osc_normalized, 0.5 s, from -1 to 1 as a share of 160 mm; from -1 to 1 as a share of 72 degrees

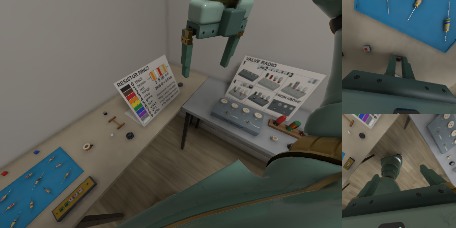R 341 -230 462, 0 0 -100, 0 -100 0, 110. L 323 659 23, 0 0 -100, -73 -69 0, 16. Base. Camera 123 -32 608, 58 -26 -77, -41 -91 0

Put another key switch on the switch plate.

[0.000, 0.000, 0.000, 0.000, 0.000, 0.000, -1.00, 0.010, 0.003, 0.051, -0.002, 0.002, -0.001, 1.00, 0.000, 0.000, 0.000]
